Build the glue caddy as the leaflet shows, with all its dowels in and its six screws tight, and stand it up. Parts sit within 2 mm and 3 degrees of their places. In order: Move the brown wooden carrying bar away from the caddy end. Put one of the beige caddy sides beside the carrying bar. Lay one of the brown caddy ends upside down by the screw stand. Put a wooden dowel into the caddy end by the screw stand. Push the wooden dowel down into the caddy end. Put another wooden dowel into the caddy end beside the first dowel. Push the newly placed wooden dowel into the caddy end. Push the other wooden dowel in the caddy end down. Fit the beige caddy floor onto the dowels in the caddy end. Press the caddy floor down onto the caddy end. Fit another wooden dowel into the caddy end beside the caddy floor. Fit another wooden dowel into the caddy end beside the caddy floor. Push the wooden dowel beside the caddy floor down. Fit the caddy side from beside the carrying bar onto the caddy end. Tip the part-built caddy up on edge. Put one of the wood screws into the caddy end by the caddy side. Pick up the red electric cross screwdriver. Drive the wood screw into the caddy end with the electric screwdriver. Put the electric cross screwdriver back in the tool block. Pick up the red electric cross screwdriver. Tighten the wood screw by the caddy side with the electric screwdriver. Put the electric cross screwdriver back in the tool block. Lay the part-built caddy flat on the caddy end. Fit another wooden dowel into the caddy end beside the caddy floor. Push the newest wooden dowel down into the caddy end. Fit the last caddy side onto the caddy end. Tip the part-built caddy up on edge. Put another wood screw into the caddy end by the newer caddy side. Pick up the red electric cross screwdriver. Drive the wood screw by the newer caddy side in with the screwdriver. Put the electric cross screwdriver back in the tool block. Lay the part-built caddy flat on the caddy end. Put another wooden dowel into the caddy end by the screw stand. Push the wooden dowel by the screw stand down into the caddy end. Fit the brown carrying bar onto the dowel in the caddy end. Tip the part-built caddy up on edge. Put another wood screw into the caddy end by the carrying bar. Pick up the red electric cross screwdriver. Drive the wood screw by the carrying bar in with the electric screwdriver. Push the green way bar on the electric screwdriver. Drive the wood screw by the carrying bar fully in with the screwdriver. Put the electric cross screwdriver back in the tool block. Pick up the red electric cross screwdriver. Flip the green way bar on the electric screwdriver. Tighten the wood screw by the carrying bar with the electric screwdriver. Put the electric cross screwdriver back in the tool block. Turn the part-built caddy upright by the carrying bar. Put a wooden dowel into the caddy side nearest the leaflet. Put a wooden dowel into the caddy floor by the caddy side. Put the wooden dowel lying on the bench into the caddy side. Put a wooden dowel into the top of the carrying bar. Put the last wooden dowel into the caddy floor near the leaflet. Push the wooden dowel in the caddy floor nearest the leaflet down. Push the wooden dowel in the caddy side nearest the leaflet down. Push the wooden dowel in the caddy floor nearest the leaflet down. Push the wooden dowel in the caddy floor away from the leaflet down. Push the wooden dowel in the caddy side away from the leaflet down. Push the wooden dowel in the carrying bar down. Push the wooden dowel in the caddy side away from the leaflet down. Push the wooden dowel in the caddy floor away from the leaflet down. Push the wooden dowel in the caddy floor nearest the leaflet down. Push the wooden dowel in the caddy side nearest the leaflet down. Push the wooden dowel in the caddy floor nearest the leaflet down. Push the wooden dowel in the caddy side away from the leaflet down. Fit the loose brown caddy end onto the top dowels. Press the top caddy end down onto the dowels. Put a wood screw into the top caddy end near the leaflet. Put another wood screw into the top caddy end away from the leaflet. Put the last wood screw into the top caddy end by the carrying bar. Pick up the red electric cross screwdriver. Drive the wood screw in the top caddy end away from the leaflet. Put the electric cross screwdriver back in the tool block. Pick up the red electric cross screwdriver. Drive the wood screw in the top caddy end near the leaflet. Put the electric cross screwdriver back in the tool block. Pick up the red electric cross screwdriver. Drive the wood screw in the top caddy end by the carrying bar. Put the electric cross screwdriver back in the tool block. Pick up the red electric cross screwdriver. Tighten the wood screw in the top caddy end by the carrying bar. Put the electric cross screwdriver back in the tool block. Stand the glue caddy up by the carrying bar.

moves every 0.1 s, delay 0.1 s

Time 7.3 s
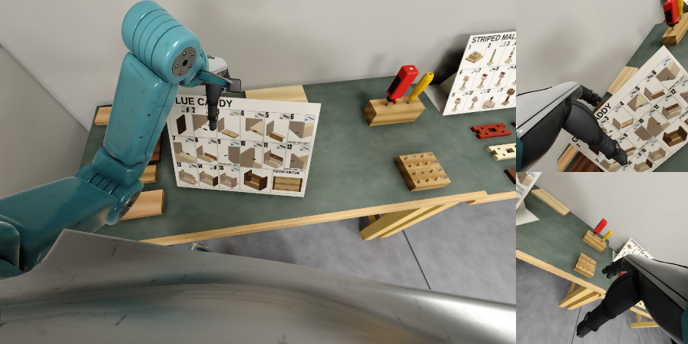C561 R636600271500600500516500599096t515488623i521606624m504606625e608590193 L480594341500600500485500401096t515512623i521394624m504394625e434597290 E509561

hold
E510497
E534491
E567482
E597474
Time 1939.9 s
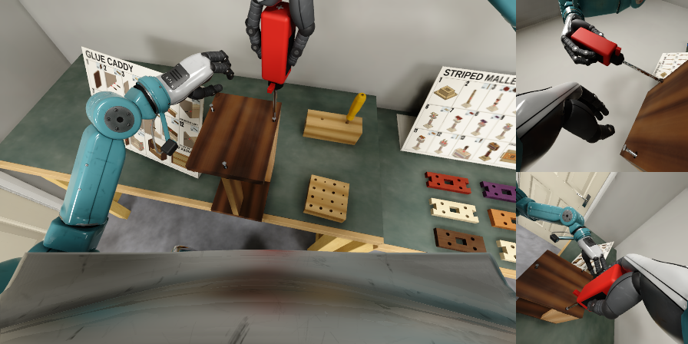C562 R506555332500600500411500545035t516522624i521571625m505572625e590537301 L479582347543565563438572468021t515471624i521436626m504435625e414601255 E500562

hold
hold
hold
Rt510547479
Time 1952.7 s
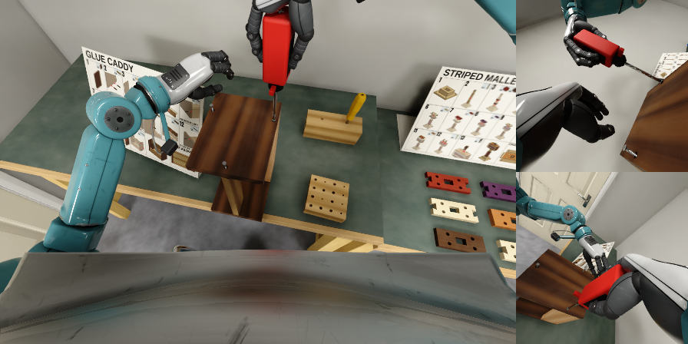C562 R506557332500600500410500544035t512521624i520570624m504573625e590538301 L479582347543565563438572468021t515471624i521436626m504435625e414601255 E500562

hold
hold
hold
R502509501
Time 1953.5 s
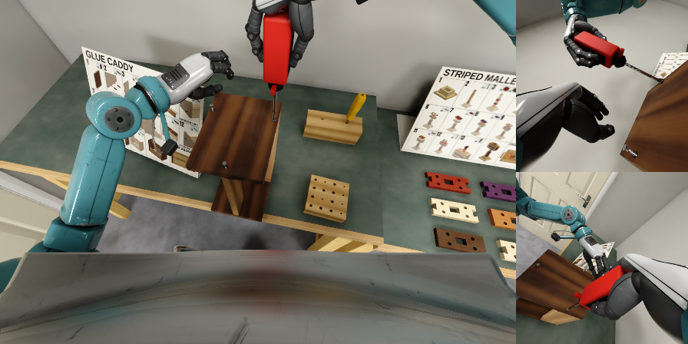C562 R506558332499600500410499544035t508522623i518571624m504574625e590538301 L479582347543565563438572468021t515471624i521436626m504435625e414601255 E500562

hold
Rt514547479
hold
hold
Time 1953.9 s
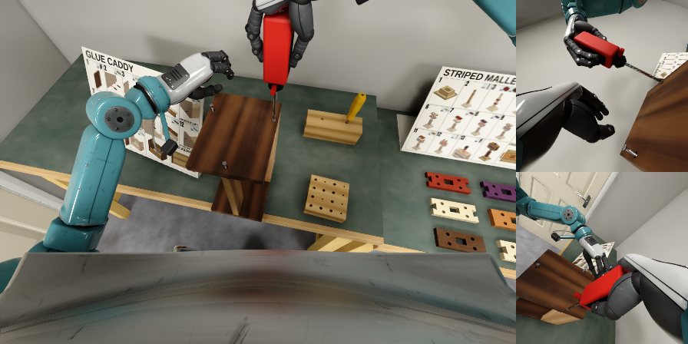C562 R506558332499600500410499544035t508522623i518571624m504574625e590538301 L479582347543565563438572468021t515471624i521436626m504435625e414601255 E500562

hold
hold
hold
hold
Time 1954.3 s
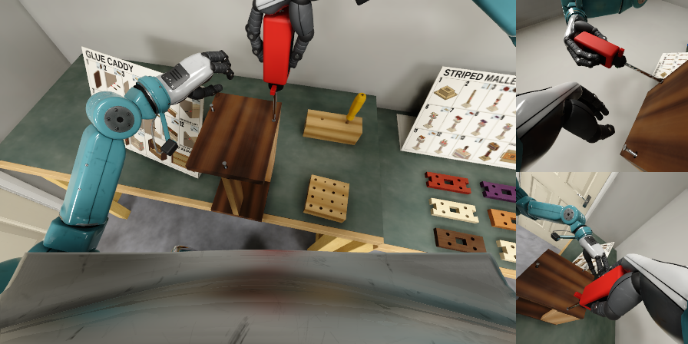C562 R506558332499600500410499544035t508522623i518571624m504574625e590538301 L479582347543565563438572468021t515471624i521436626m504435625e414601255 E500562

hold
Rt515547479m500480493
hold
hold
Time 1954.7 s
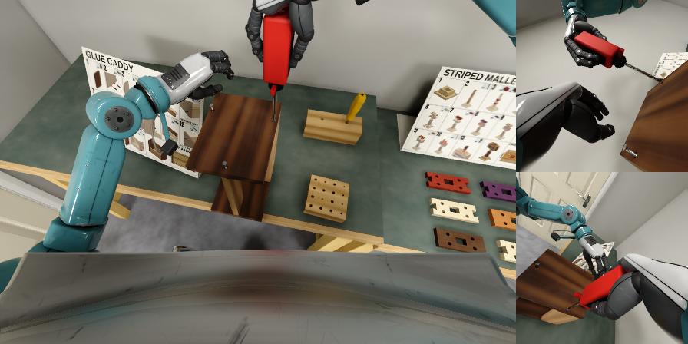C562 R506558332499600500410499544035t509522623i518571624m504574625e590538301 L479582347543565563438572468021t515471624i521436626m504435625e414601255 E500562

hold
hold
hold
hold
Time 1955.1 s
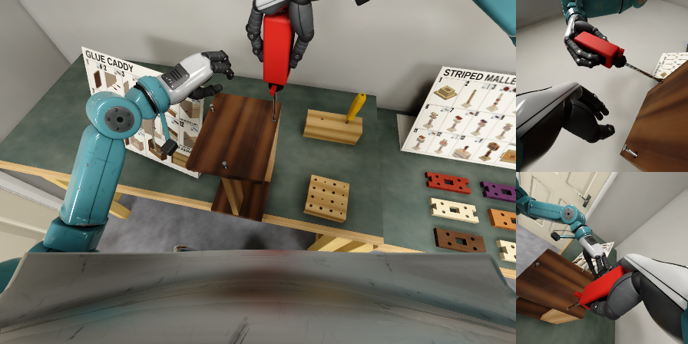C562 R506558332500600500410499544035t510522624i517571624m503573625e590538301 L479582347543565563438572468021t515471624i521436626m504435625e414601255 E500562

hold
hold
hold
hold
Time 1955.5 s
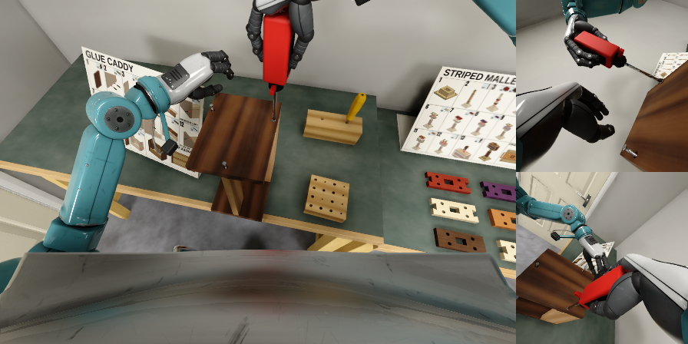C562 R506558332500600500410500544035t510522624i517571624m503573625e590538301 L479582347543565563438572468021t515471624i521436626m504435625e414601255 E500562

hold
hold
hold
hold
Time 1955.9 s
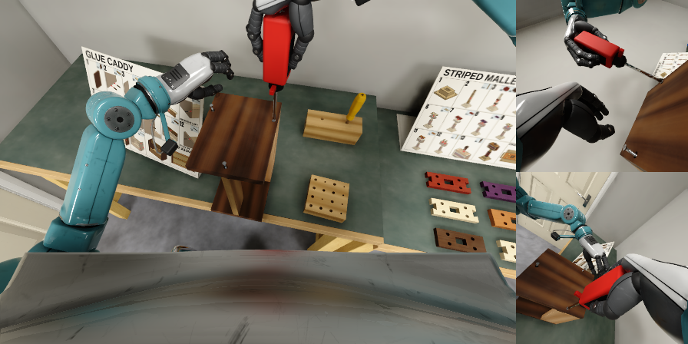C562 R506558332500600500410500544035t511522624i517571624m503573625e590538301 L479582347543565563438572468021t515471624i521436626m504435625e414601255 E500562

hold
R501509500
hold
R501510501
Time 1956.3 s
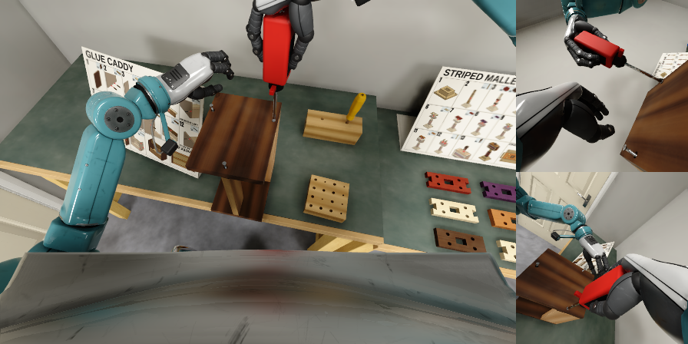C562 R506558332500600501410499544035t511522624i517571624m503573625e590538301 L479582347543565563438572468021t515471624i521436626m504435625e414601255 E500562

R501511501
Rt509547479
hold
hold
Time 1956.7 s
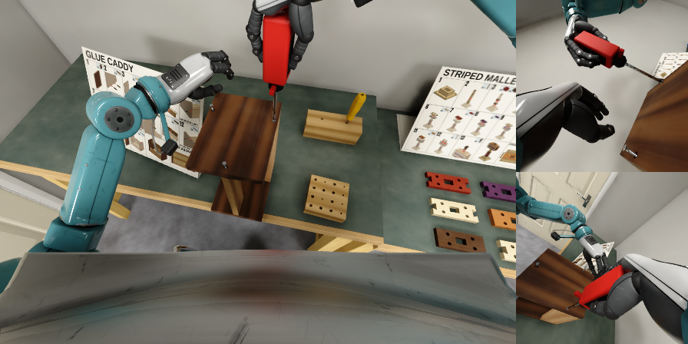C562 R506558332500600501410499544035t509522624i517571624m503573625e590539301 L479582347543565563438572468021t515471624i521436626m504435625e414601255 E500562

R502511501
hold
hold
hold
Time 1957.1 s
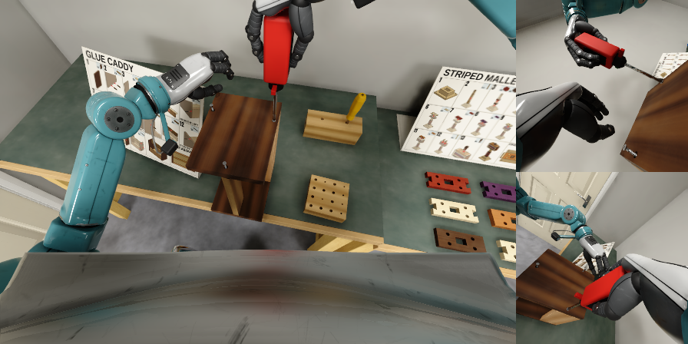C562 R506558332499600501410499544035t505523623i517571624m504574625e591539301 L479582347543565563438572468021t515471624i521436626m504435625e414601255 E500562

hold
hold
hold
hold
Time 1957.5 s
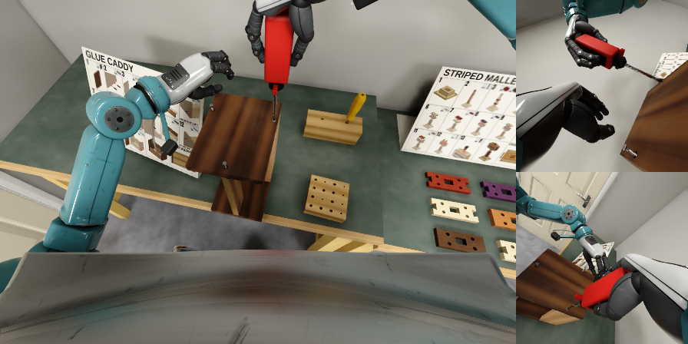C562 R506558332499600501410499544034t503523623i517570624m504575625e591539300 L479582347543565563438572468021t515471624i521436626m504435625e414601255 E500562

hold
hold
hold
hold
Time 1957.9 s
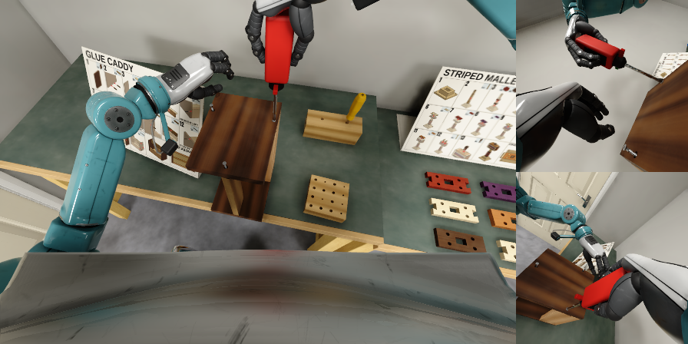C562 R506558332499600501410499544034t502523622i517570624m504575625e591539300 L479582347543565563438572468021t515471624i521436626m504435625e414601255 E500562

hold
hold
hold
hold
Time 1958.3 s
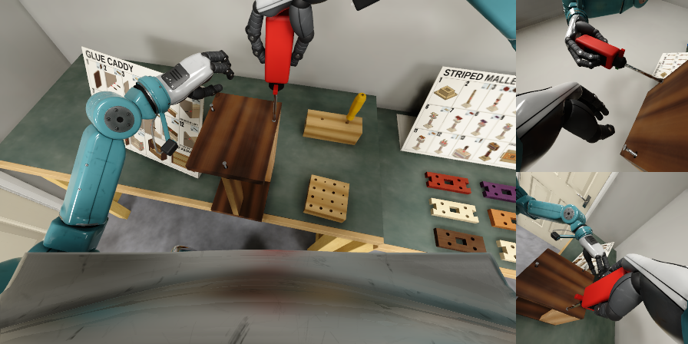C562 R506558332499600501410499544034t502523622i517570624m504575625e591539300 L479582347543565563438572468021t515471624i521436626m504435625e414601255 E500562

hold
R502510500
R502511500
hold
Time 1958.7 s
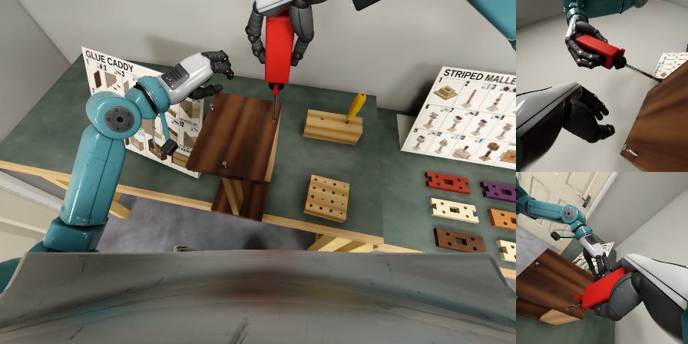C562 R506559332499600501410499544034t501523622i517570624m504575625e591539300 L479582347543565563438572468021t515471624i521436626m504435625e414601255 E500562

R503512500
hold
hold
hold
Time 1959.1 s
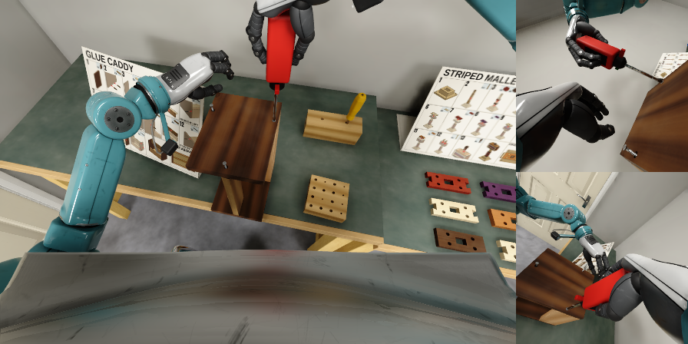C562 R506559332499600501410498544034t499523622i517569624m504575625e591539300 L479582347543565563438572468021t515471624i521436626m504435625e415601255 E500562

hold
R502511499
hold
hold
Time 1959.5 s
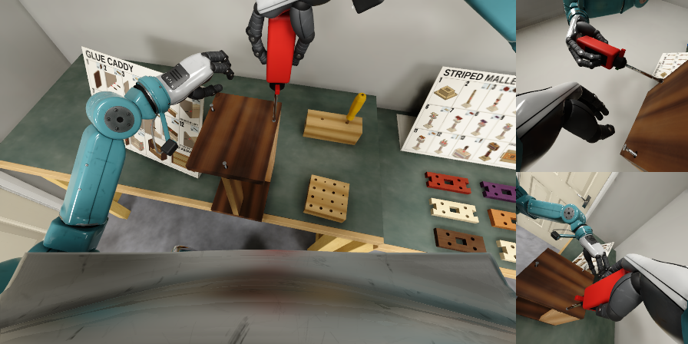C562 R506559332499600501410498544034t498523622i517569624m504575625e591539300 L479582347543565563438572468021t515471624i521436626m504435625e415601255 E500562

hold
hold
hold
hold
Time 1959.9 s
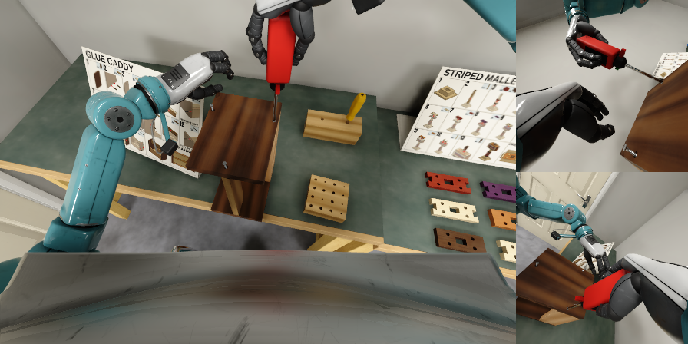C562 R506559332499600501410498544034t498523622i517569624m505575625e591540300 L479582347543565563438572468021t515471624i521436626m504435625e414601255 E500562

R502510500
hold
hold
hold
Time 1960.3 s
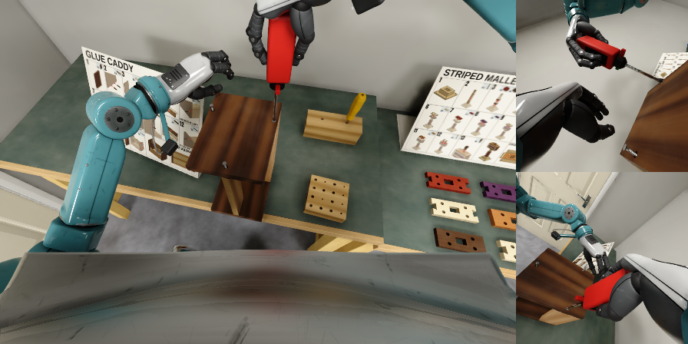C562 R506559332499600501410498544034t498523622i517569624m504575625e591539300 L479582347543565563438572468021t515471624i521436626m504435625e414601255 E500562

hold
hold
hold
hold
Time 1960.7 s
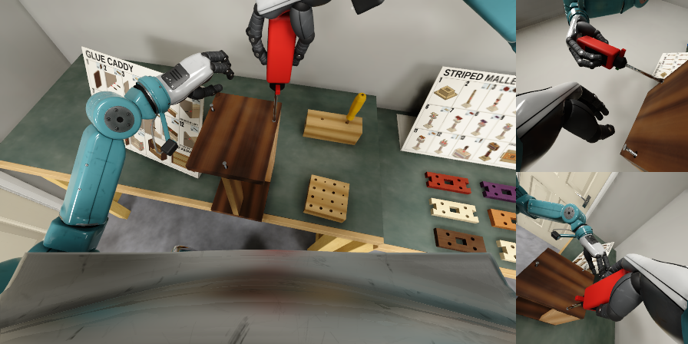C562 R506559332499600501410498544034t498523622i517569624m505575625e591540300 L479582347543565563438572468021t515471624i521436626m504435625e414601255 E500562

hold
hold
hold
hold
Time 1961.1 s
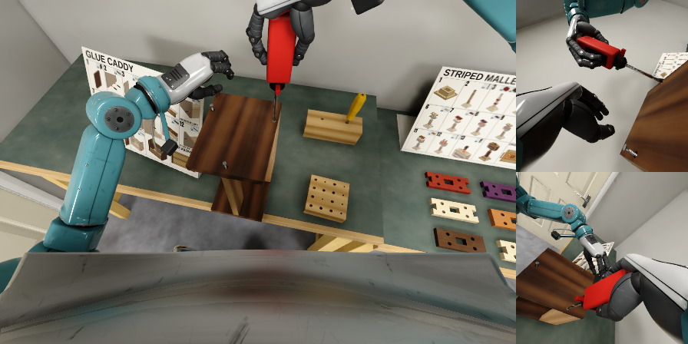C562 R506559332499600501410498544034t498523622i517569624m505575625e591540300 L479582347543565563438572468021t515471624i521436626m504435625e414601255 E500562

R502508500
R502506500
R501504500
R501503500t520546480m500480493
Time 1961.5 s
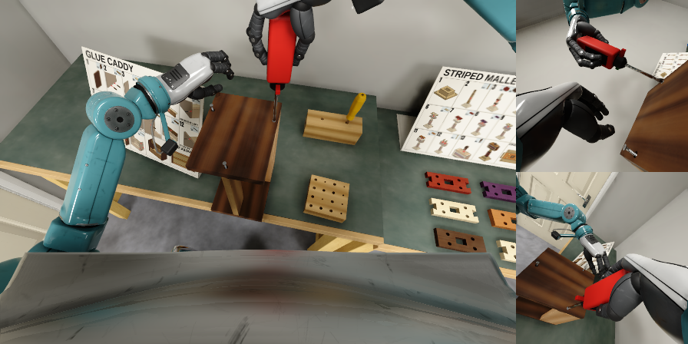C562 R506559332499600501410499544034t499522622i517569624m504575625e591539300 L479582347543565563438572468021t515471624i521436626m504435625e414601255 E500562

R500503499
hold
hold
hold
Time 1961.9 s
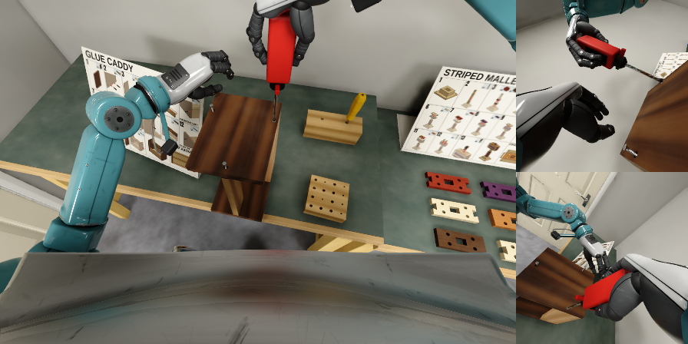C563 R511558333499600501410499544034t499522622i517569624m504574625e596538302 L483581348542565563438572468021t515471624i521436626m504435625e420600256 E500562

R501504499
R501505499
R501507500
R501508500
R500510499
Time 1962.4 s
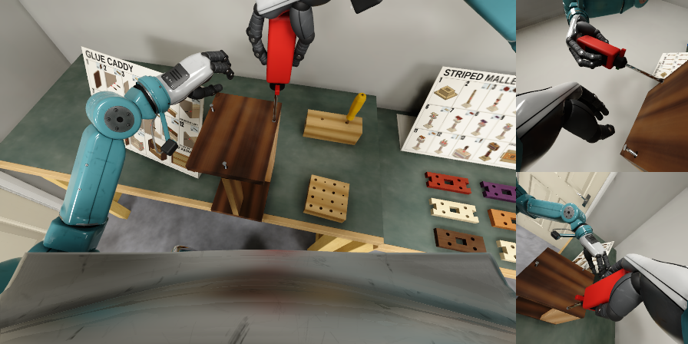C562 R506559332499600501411499545034t499522622i517569624m505574625e591539300 L479582347543565563438572468021t515471624i521436626m504435625e414601255 E500562

R501510499
hold
R502510500
hold
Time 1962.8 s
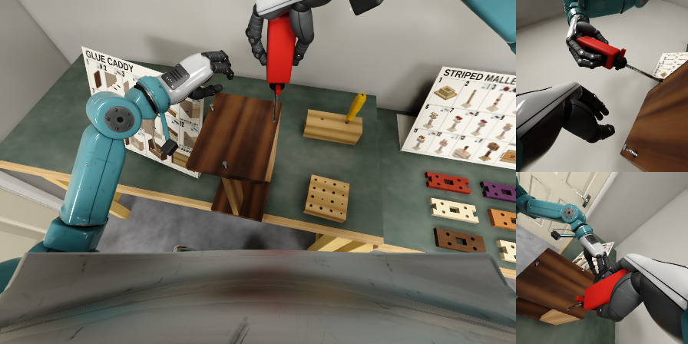C562 R506559332499600501410498544033t497523621i517568624m505575625e591540300 L479582347543565563438572468021t515471624i521436626m504435625e415601255 E500562

R502510500
hold
hold
hold
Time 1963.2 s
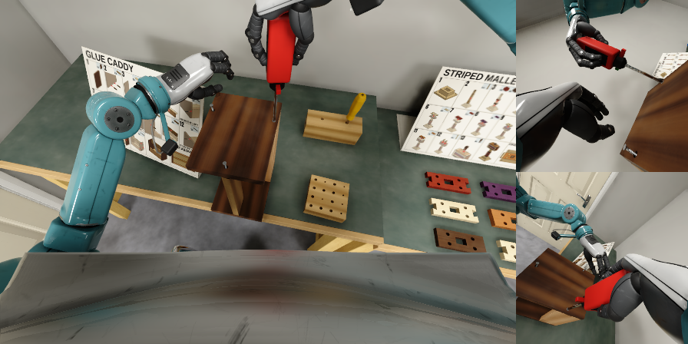C562 R506559332499600501410498544033t496523621i517568624m505575625e591540300 L479582347543565563438572468021t515471624i521436626m504435625e414601255 E500562

hold
hold
R502511500
R502513501
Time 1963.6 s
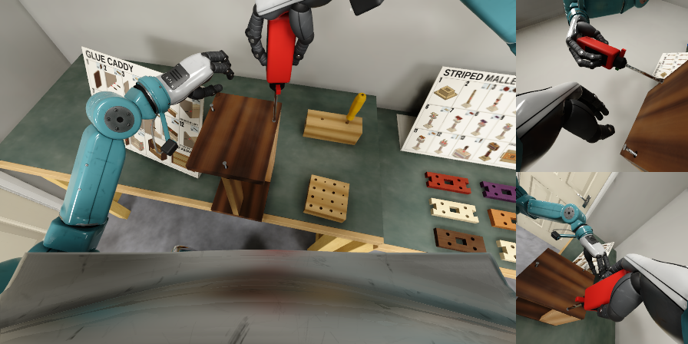C562 R506559332498600501410498544033t496523621i517568624m505575625e591540300 L479582347543565563438572468021t515471624i521436626m504435625e414601255 E500562

hold
hold
hold
hold
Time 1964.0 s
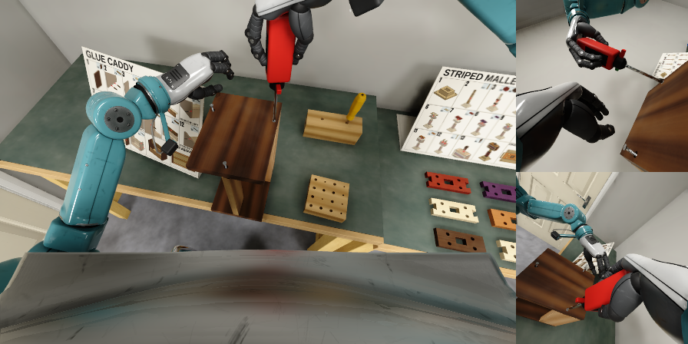C562 R506560332498600501410498544032t494523621i518567624m505575625e591540300 L479582347543565563438572468021t515471624i521436626m504435625e415601255 E500562

hold
hold
hold
hold
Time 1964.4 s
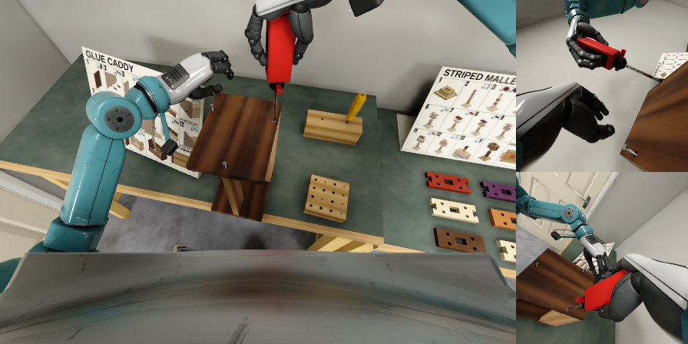C562 R506560332498600501410498544032t494523621i518567624m505575625e591540300 L479582347543565563438572468021t515471624i521436626m504435625e415601255 E500562

hold
hold
hold
hold
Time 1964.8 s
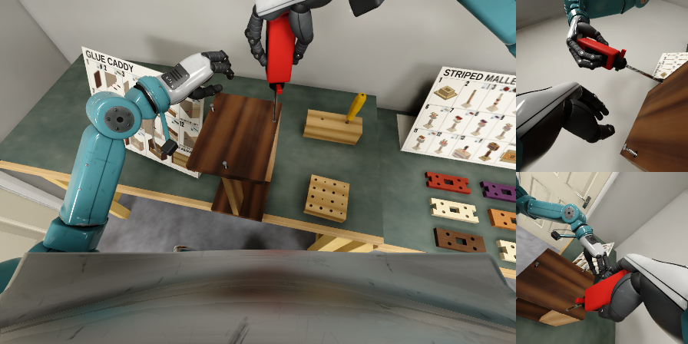C562 R506560332498600501410498544032t494523621i518567624m505575625e591540300 L479582347543565563438572468021t515471624i521436626m504435625e415601255 E500562

R503513500
R503514499
hold
hold
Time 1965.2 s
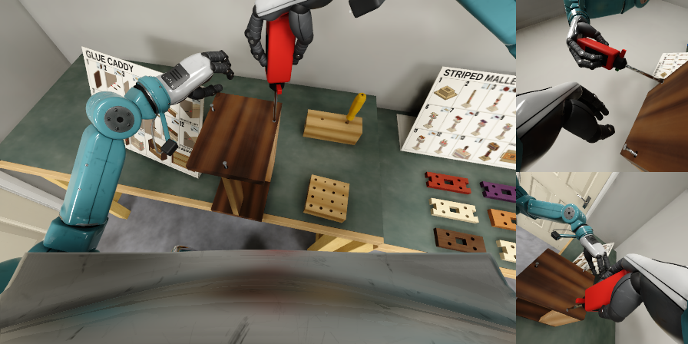C562 R506560332498600501410498544032t493523620i518567624m506575625e591540300 L479582347543565563438572468021t515471624i521436626m504435625e415601255 E500562

hold
hold
hold
hold
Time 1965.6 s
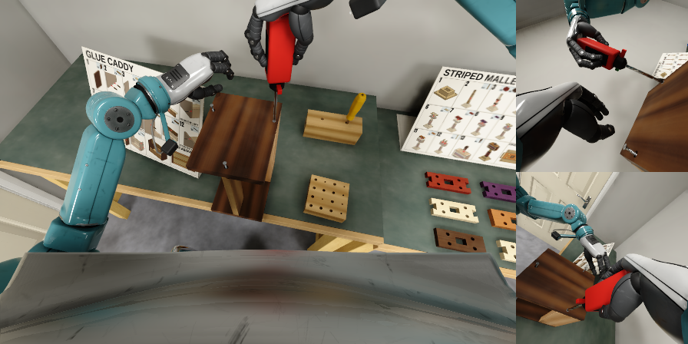C562 R506560332498600501410497544032t493523620i518567624m506575625e591540300 L479582347543565563438572468021t515471624i521436626m504435625e415601255 E500562

hold
hold
hold
hold
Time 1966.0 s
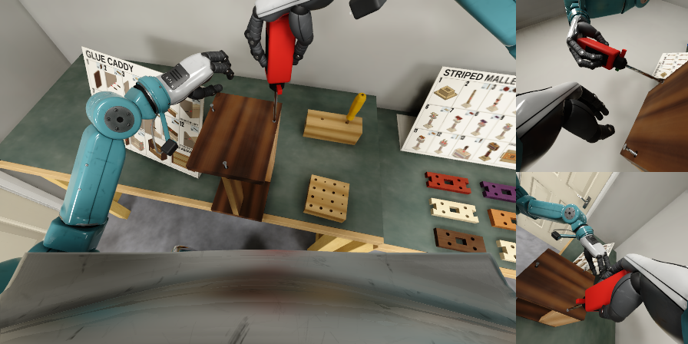C562 R506560332498600501410497544032t493523620i518567624m506575625e591540300 L479582347543565563438572468021t515471624i521436626m504435625e415601255 E500562

hold
hold
R504514501
R504515501
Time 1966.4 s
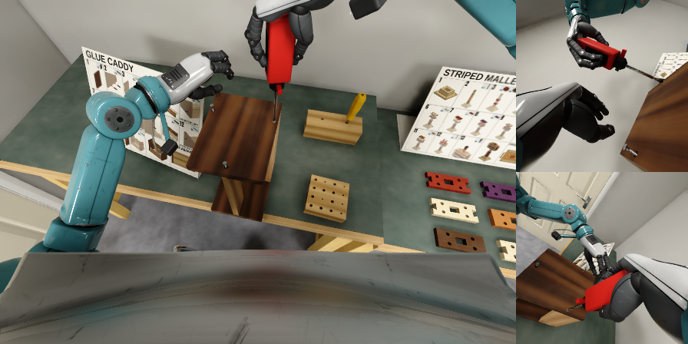C562 R506560332498600501410497544032t493524620i518567624m506575626e591540300 L479582347543565563438572468021t515471624i521436626m504435625e415601255 E500562

hold
R503516501
hold
hold
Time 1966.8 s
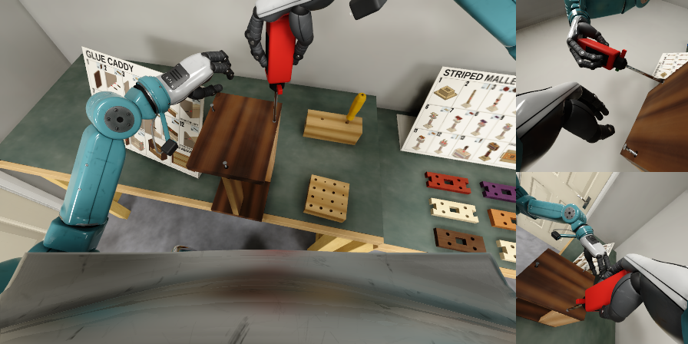C562 R506560332497600501410497543032t492524620i518566623m506575625e591541300 L479582347543565563438572468021t515471624i521436626m504435625e415601255 E500562

R504515500
hold
hold
hold
